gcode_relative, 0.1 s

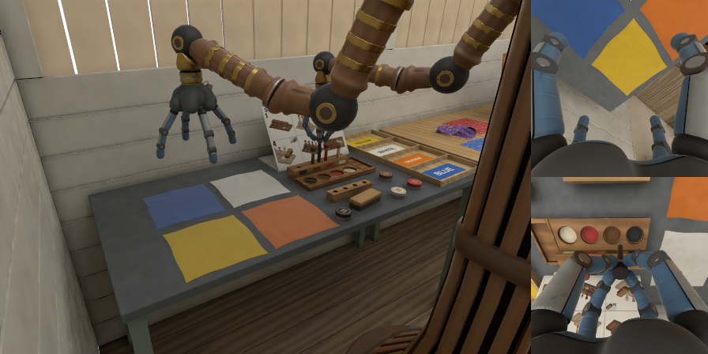R 658 -16 197, 0 0 -100, 72 70 -1, 22, tips 0 -19 178, 21 0 178, 0 23 178, -20 0 178. L 558 526 298, 0 0 -100, 0 -100 0, 195, tips 0 110 179, 110 0 179, 0 -110 179, -110 0 179. Base. Camera -364 844 640, 78 -46 -42, -51 -86 -1

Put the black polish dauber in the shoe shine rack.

T1 G91 G1 X12.0 Y8.3 Z-0.3 A0.0 B0.0 C0.0 S7.4
